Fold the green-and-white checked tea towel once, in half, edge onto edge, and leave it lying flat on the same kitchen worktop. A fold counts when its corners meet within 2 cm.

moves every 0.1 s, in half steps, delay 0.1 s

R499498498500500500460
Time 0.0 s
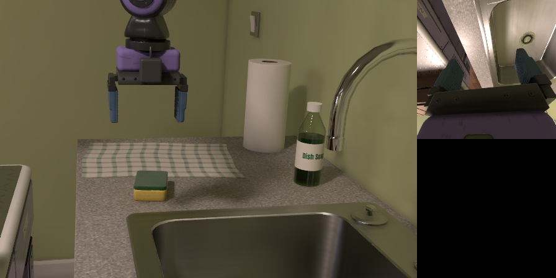C516 R477554468499600500597501523094e402433481

R492500510500500500460
R483504529500500500460
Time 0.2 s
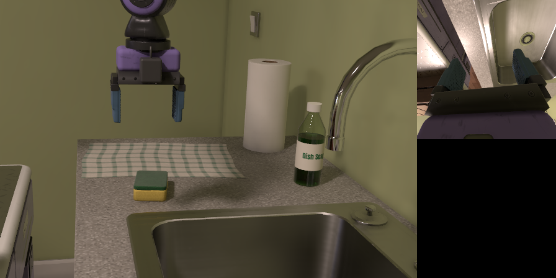C516 R477554468499600500597501523075e401433481

R470508554500500500471
R461510577
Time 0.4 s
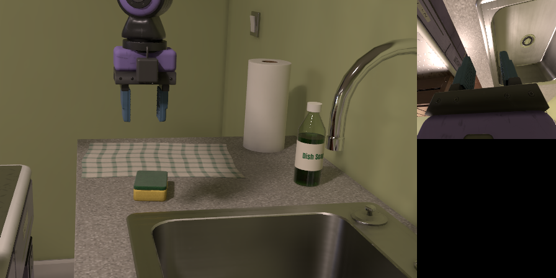C516 R475554471499600500597501523046e400433481

R454512588501500502500
R453516586
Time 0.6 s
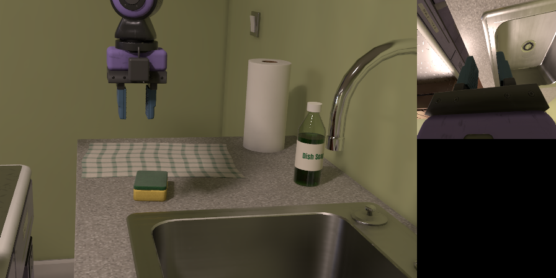C516 R471556479499600499597501523035e398432484

R454518588501502502500
R453518591
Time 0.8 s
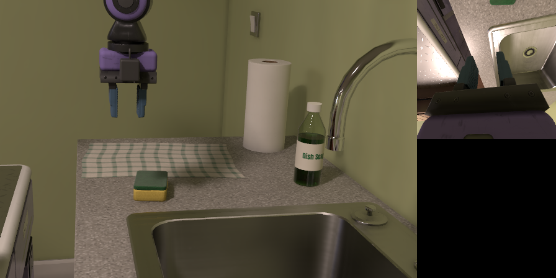C516 R464558491499600500597501523035e395431486

R453520586
R454524588499500503500
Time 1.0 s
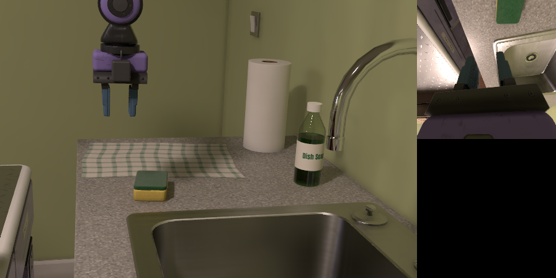C516 R459560501498600499597502522035e394431489

R455528587
R454530585
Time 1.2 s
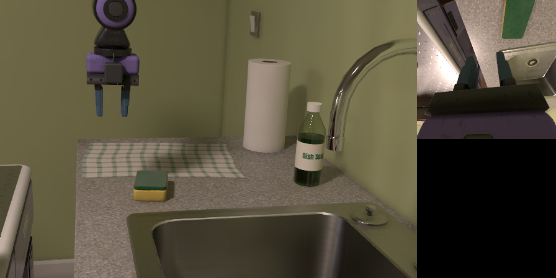C516 R455562509498600499597502522035e394431492

R454532585501500502500
R456536584501502502500
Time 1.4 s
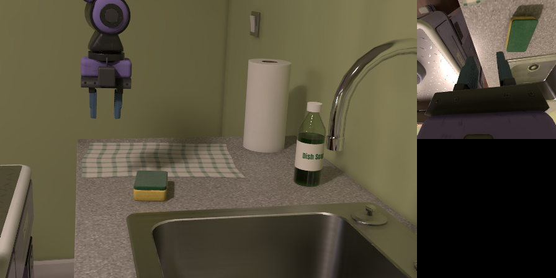C516 R449567520497600499597503522035e395432495

R458542580
R457548579501500502500
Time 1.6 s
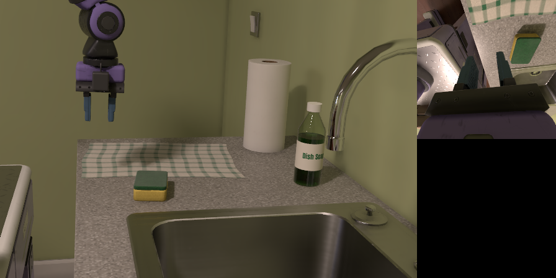C516 R444571530497600499598504521035e397433500

R461554574e543526553
R464560570501500502500
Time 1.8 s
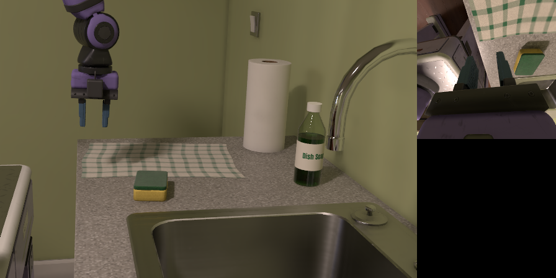C516 R439577538496600498598504522035e401435506

R468562558501502502500
R475558544
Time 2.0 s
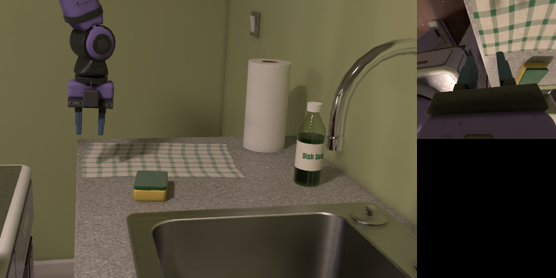C516 R436582544496600498598505521035e406439513

R484548527
R489538516
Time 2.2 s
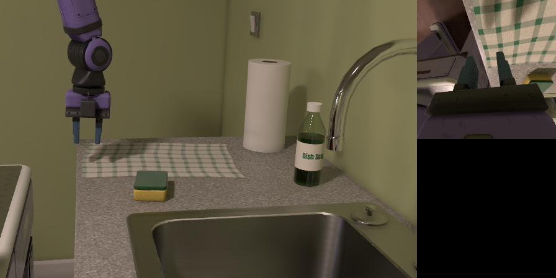C516 R433591550495600499598505521035e410443520

R494522509
hold
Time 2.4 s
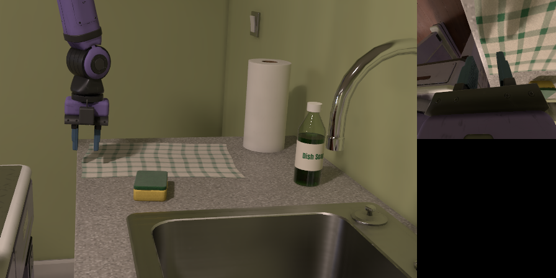C516 R432594552495600499598505521035e413446525

hold
R498498497
hold
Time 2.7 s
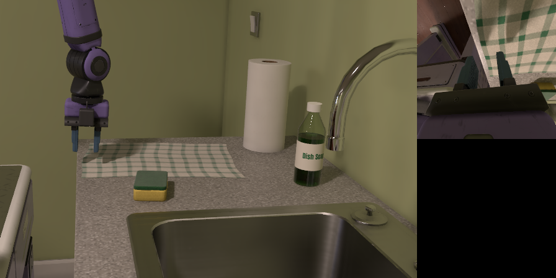C516 R432595552495600499598505521035e413447526

R499502498
R498514497
R498526497
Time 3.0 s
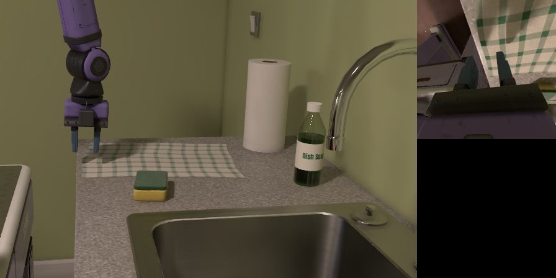C516 R432595552495600499598505521035e413447526

R498530497
R496528498
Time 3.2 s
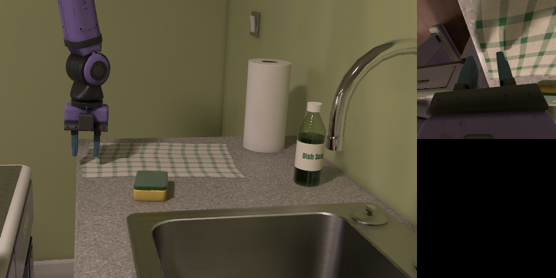C516 R432597552495600499598505521035e416449528

R496522498
R498518497
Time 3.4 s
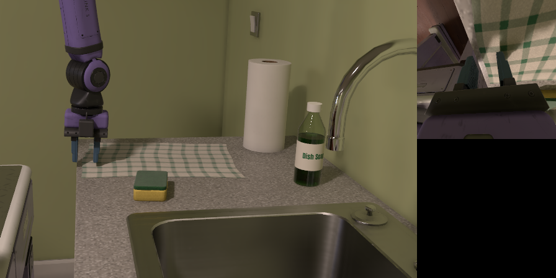C516 R432602552495600499598505521035e418451531

hold
R498504497
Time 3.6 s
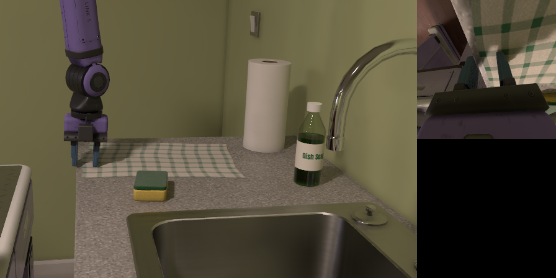C516 R432604552495600499598505521035e419453532

hold
hold
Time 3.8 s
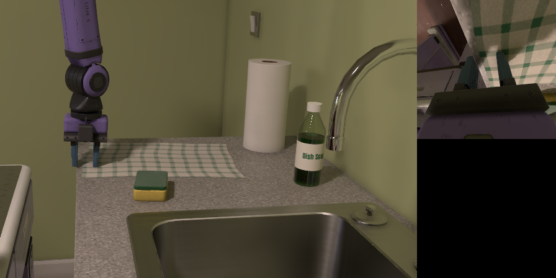C516 R432604552496600499598504521035e419453532

R496502490499498503500
R493502485499496503500
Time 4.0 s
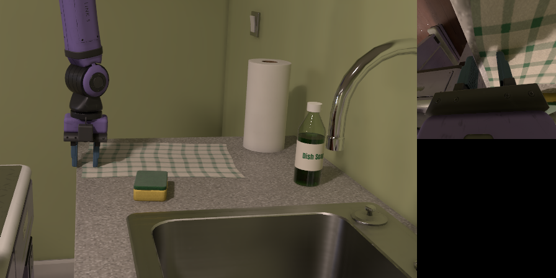C516 R432604552496600499598504521035e419453532

R493502485
R495502489500498500500
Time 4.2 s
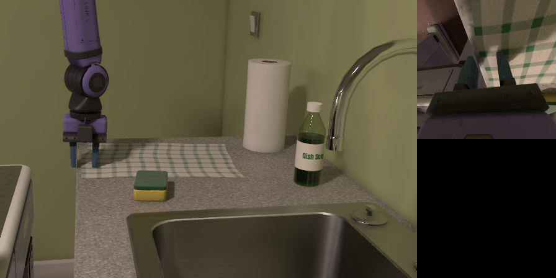C516 R431604550495600499597505523035e419452532

R493504493495498492500
R489504493492500484500
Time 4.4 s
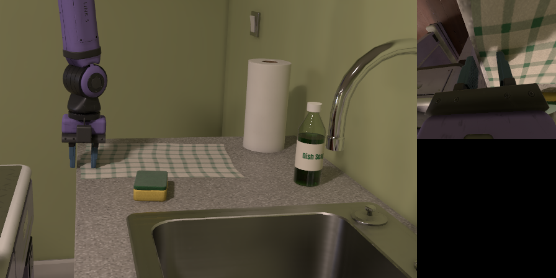C516 R431604550497600499597504523035e419452531

R487504494490500480500
R489502493489500479500
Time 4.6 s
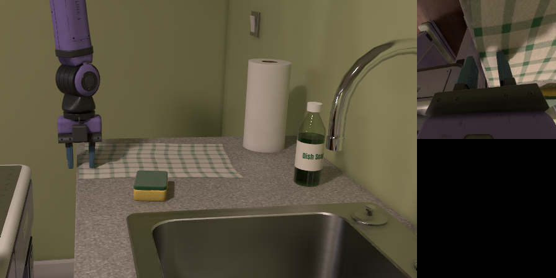C516 R430604549504600496597497523035e412452538

R489502493489502479500
R489502493489502479500
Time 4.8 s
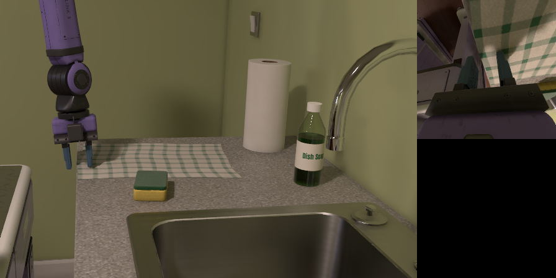C516 R429604549510599493597492523035e403453546

R489502493489502479500
R490502495490502476500
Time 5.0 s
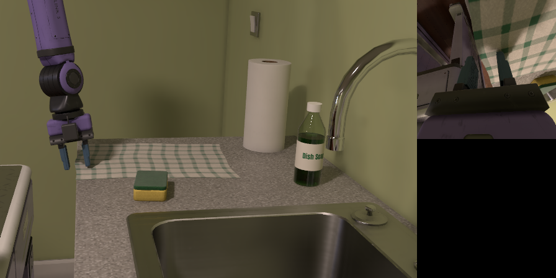C516 R428604548520597489596483523036e393454553

R490504495491504475500
R490502495491504475500
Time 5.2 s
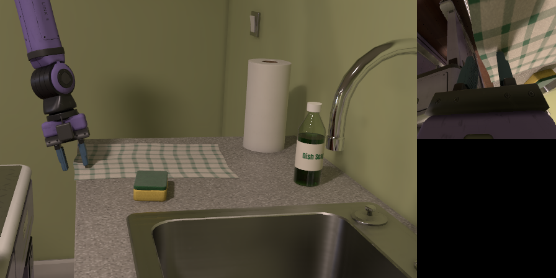C516 R427604548526595487595477522036e382458561

R492502495494502475500
R496502498496502479500
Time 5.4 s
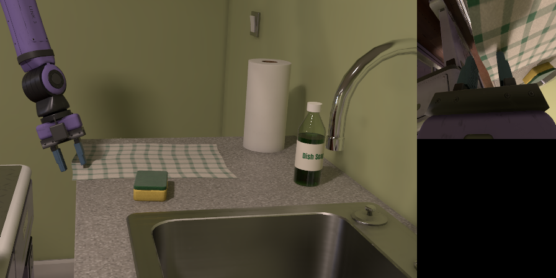C516 R426605548537591483592466522036e370463568

R499500498499502487500
R502496499499500494490
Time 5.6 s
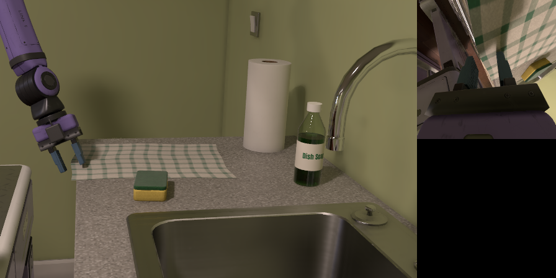C516 R426605548544588482589460521035e360468572

R503494498
R503492498500500500484
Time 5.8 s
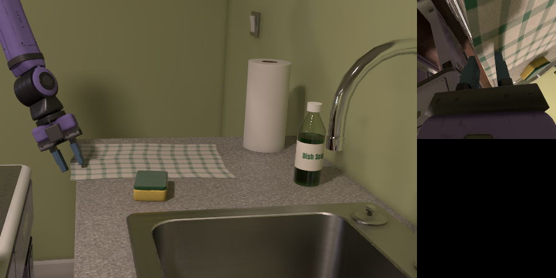C516 R426604548545587482589459521026e358469574

R506494499
R506496499500500500493
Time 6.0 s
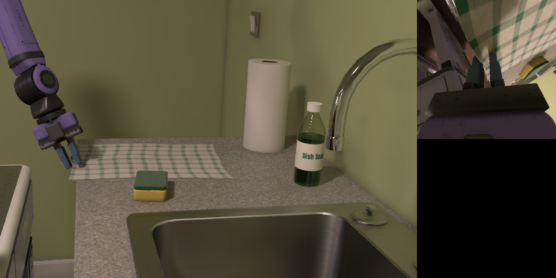C516 R427603548545588482589459521014e357468573

R508492497500500500493
R504496500501498502495
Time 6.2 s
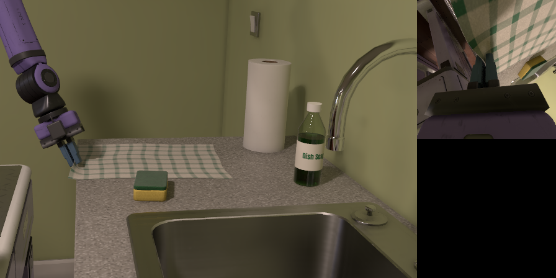C516 R428603548545587482589459521004e358468572

R504496500499500503500
R501496497499500503500
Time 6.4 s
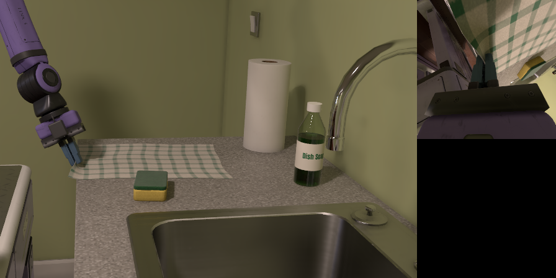C516 R428602548545588483589459521002e359467572

R501496497500500504500
R502494499499500506500
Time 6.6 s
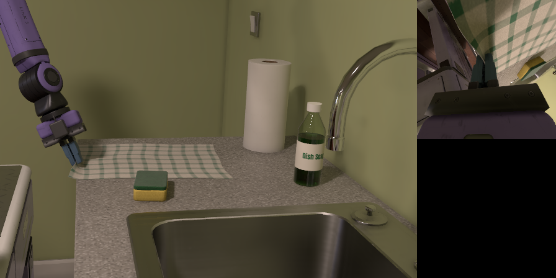C516 R429602548544588482589460521002e360467572

R504494500498500508500
R509490499498500508500
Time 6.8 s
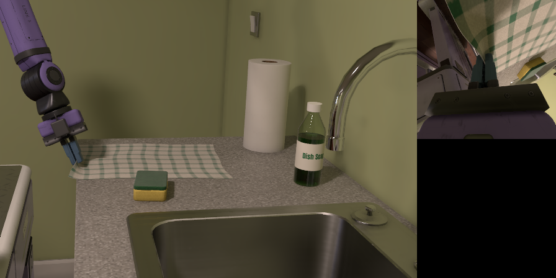C516 R429602548541589481590463522002e362465570

R515484502499500510500
R515486502498500508500
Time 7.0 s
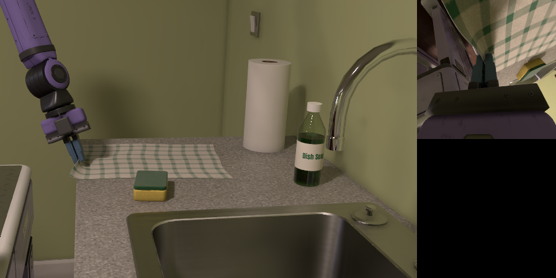C516 R430601548538590481591466522002e365463568

R509492499499500506500
hold
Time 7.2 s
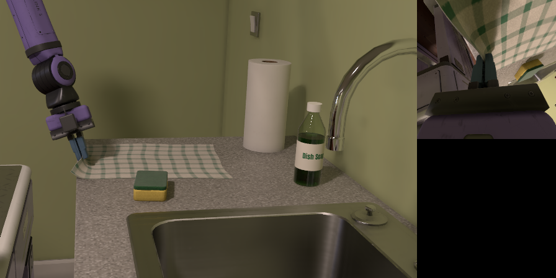C516 R432600549536591480592469522002e369460565

hold
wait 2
R498498497
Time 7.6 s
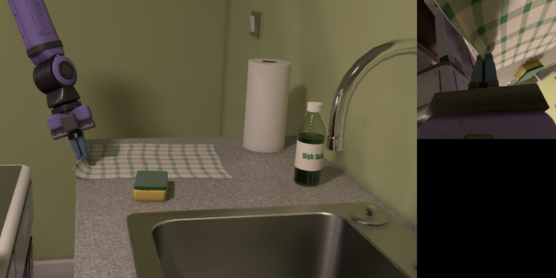C516 R432600549535591480592469522002e370460565

hold
hold
hold
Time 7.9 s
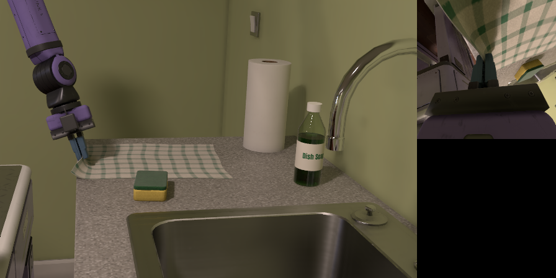C516 R432600549535591480592469522002e370460565

R513494499497502514500
R529490501495506529500
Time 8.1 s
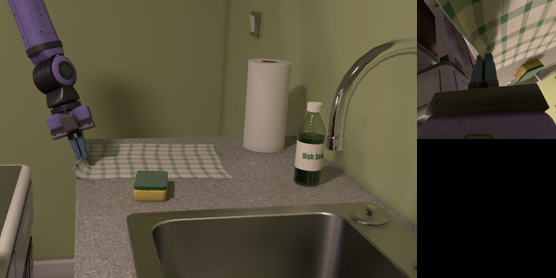C516 R432600549534592479593471522002e370460565

R532484501495508536500
R528480504495508536500
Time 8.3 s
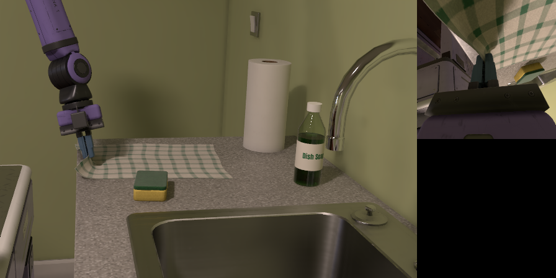C516 R435599549525594477596480521002e381456559

R535478507495508536500
R545478507496508538500
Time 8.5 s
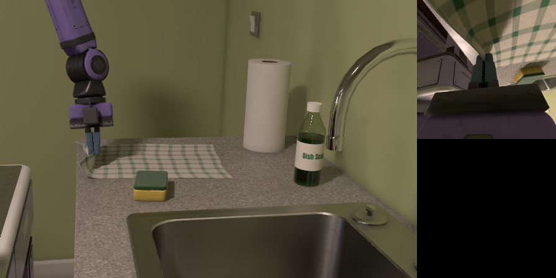C516 R439596550509596473598496518002e392453553

R559480511497508533500e577512473
R572480514499508524500e565522487
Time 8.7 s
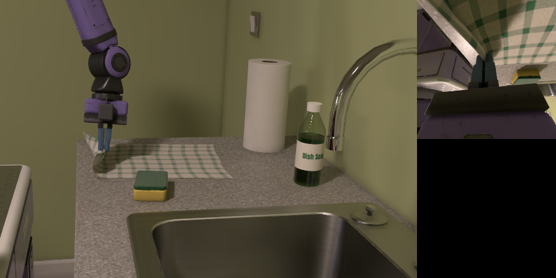C516 R444594551495596471598510515002e401453547

R589484518499506513500
R599488516501502502500
